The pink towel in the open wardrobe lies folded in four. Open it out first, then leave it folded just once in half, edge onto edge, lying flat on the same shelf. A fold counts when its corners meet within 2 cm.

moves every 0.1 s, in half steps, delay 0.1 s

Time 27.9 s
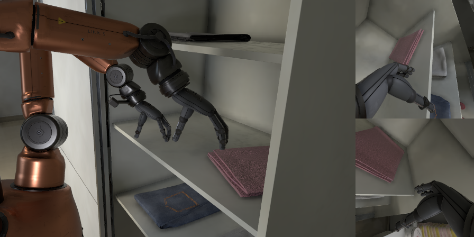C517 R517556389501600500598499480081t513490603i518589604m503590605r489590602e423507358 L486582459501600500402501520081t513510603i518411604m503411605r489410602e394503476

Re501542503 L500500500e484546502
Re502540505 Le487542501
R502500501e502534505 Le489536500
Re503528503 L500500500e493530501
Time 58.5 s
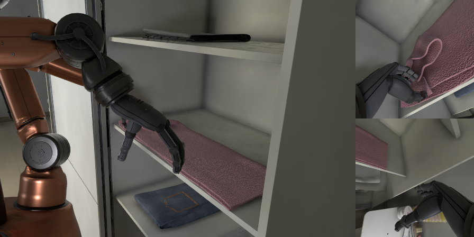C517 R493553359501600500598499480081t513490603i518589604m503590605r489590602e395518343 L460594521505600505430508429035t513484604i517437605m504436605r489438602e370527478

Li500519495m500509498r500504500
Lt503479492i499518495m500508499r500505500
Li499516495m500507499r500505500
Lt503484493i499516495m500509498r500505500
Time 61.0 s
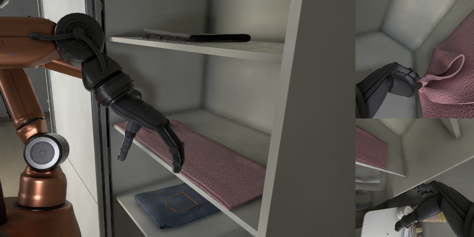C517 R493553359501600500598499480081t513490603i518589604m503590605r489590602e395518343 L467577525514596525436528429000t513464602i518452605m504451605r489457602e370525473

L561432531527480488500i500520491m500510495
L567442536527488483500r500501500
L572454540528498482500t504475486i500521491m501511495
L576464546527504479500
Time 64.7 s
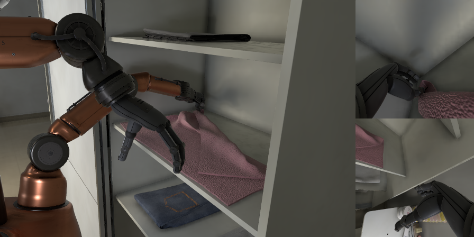C517 R494553360501600500598499480081t513490603i518589604m503590605r489590602e395518343 L537591585522587544455549426021t512476604i518443605m504443605r489445602e455551499

L503476499t501518499
L501456494t501515499i500497500m500497500r500496500
L493444477499504502500r500498500
L489442456499508502500t500503501i500501500m500501500r500503500
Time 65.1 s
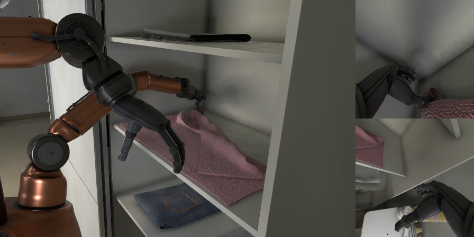C517 R494553360501600500598499480081t513490603i518589604m503590605r489590602e395518343 L537586585521587544455549426050t513497603i518434605m504434605r489434602e454550500

L486444442500510500500t500486501i500507499m500504499r500507500
L486450437498510499500t500493502i500499500m500498500r500498500
L489470460497506501500t500495500i500496500m500497500
L496490485t500499500i500496500m500497500
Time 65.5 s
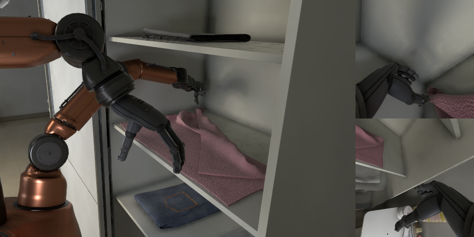C517 R494553359501600500598499480081t513490603i518589604m503590605r489590602e395518343 L535576575524587543450549428044t513493604i517438605m504436605r489438602e447539494

Lt500497500i500498500m500499500
hold
L500498496500502500500
L499498471498516499500
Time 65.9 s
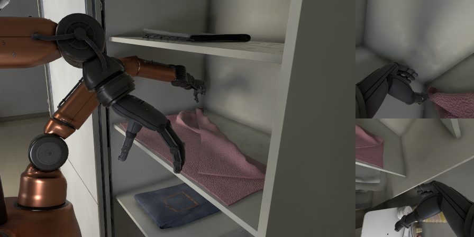C517 R494553360501600500598499480081t513490603i518589604m503590605r489590602e395518343 L534574572524588541449548429044t513490604i518433605m503433605r489432602e445537493

L500500445496528500500
L498500434493534501500
L500502430491536500500
L501502433492536499500
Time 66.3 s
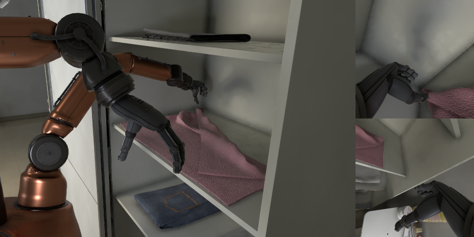C517 R493553359501600500598499480081t513490603i518589604m503590605r489590602e395518343 L534574562530589535437546437044t513489604i518433605m503433605r489432602e439533492

L501502433492536499500
L499502432491536500500
L499502432491536500500
L502500431492536499500
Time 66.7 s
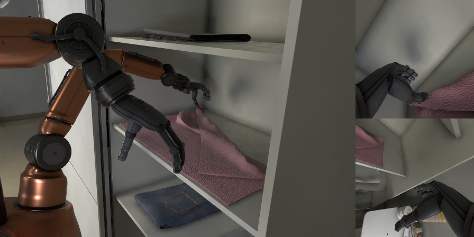C517 R494553359501600500598499480081t513490603i518589604m503590605r489590602e395518343 L535574547538590520423543453044t513489604i518433605m503433605r489432602e430530494

L504500432493536501500
L503502429494534504500
L503504427495534507500
L504508425498532514500
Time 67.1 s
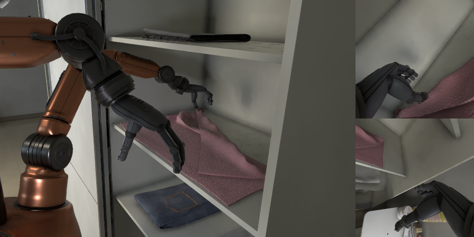C517 R494553360501600500598499480081t513490603i518589604m503590605r489590602e395518343 L535575534540591508414540470044t513489604i518433605m503433605r489432602e424530498

L507510424502528520500
L508512423503526523500
L506514422505526524500e523510501
L505516424505528524500e527514503
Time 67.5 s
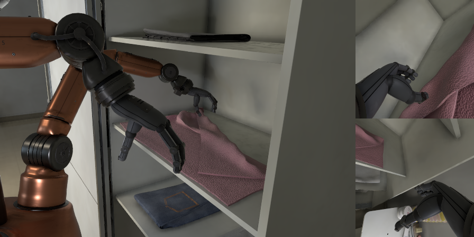C517 R494553359501600500598499480081t513490603i518589604m503590605r489590602e395518343 L536577516528596499404528492044t513489604i518433605m503433605r489432602e426531498

L507514424505528524500e534514502
L508514421505526524500
L506514426503524523500
L503508453503516514500
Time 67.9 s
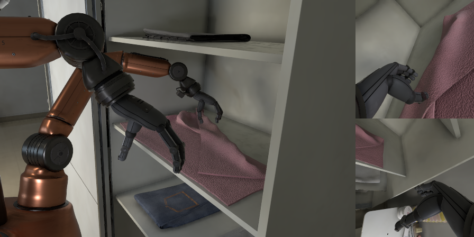C517 R494553360501600500598499480081t513490603i518589604m503590605r489590602e395518343 L537580501512599499401512510044t513489605i518433605m503433605r489432602e432534499

hold
hold
hold
L497506536498490499500t500498500i500501500r500501500
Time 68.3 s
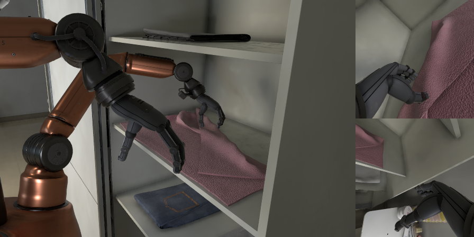C517 R494553360501600500598499480081t513490603i518589604m503590605r489590602e395518343 L537582493504600500402504520044t513489605i518433605m503433605r489432602e435535498

L492514573498480499500t500499500
L489516589499476497500t500494500i500503500m500501500
L490516587501476498500t499500500i500500501m500500501r500501500
L491516581501476498500t500493499i500503500m500502500r500501500
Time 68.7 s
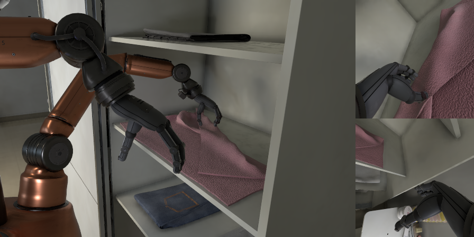C517 R494553360501600500598499480081t513490603i518589604m503590605r489590602e395518343 L536584506505600499400505508041t513487605i517434605m503433605r489433602e434536500

L491520575501478498500t500501500i500501500
L493526547500486500500
L496532520500494500500i500499500
L498532504
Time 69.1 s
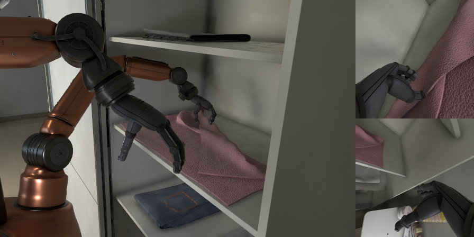C517 R494553360501600500598499480081t513490603i518589604m503590605r489590602e395518343 L534589520505600500400505493038t513485604i517436605m504435605r489434602e433538502

L500526500
L501514498
hold
hold
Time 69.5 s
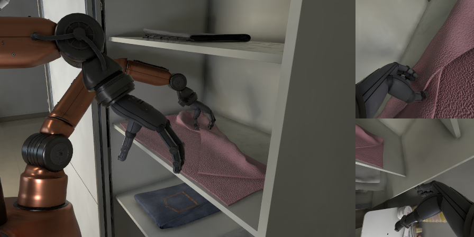C517 R493553360501600500598499480081t513490603i518589604m503590605r489590602e395518343 L534594521506600500400506493039t513487605i517435605m503435605r489434602e433538503

hold
L500504500t500496500i500504500m500504500r500504500
Lt501488498i500507499m500503499r500507500
Lt502475494i500513497m500506498
Lt503468489i500517495m500509497r500505500
Li500516496m500509499r500504500
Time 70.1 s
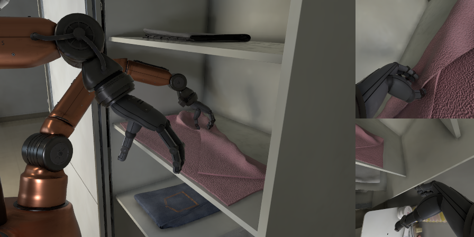C517 R494553359501600500598499480081t513490603i518589604m503590605r489590602e395518343 L534594521506600500400506493026t513478603i517440605m503438604r489440602e433538503

Lt502482492i499514496m500508499r500505500
Lt501489495i499512497m500506499r500505500
Lt501487494i499513496m500506499r500505500
Lt502486494i500514496m500506499r500505500
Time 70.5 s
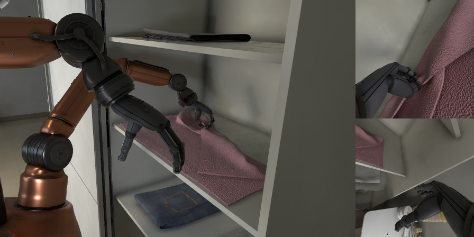C517 R494553359501600500598499480081t513490603i518589604m503590605r489590602e395518343 L535594521506600500400506493003t514462599i517447603m503446603r489444602e433538503

Lt502485493i500515495m500507498
Lt502484492i500516495m501508498r500503500
Li500517494r500503500
Lt502483491
Lt502482491m500508497r500502500
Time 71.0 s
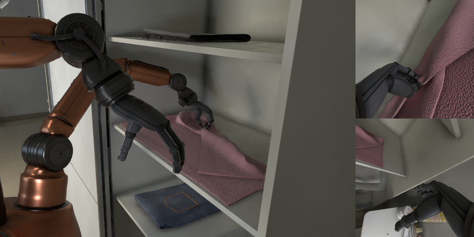C517 R494553359501600500598499480081t513490603i518589604m503590605r489590602e395518343 L535594521506600500400506493001t515462600i518449605m504448604r489451602e433538503

L500500500i498517494
L506484501503498497500t501481490i498517493m500509497r500502500
L514468502505496493500i498518493
L521456502506494492500t502480490i499519493m500509497r500502500
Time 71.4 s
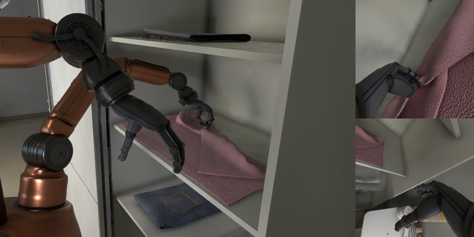C517 R494553360501600500598499480081t513490603i518589604m503590605r489590602e395518343 L536592521508600502401508492000t514462601i518449605m504450605r489453603e433538503

L521456502506494492500
L513470501505496493500t503479489i500519492m500509496
Lt503478488i500520491r500502500
L500498500m501510496
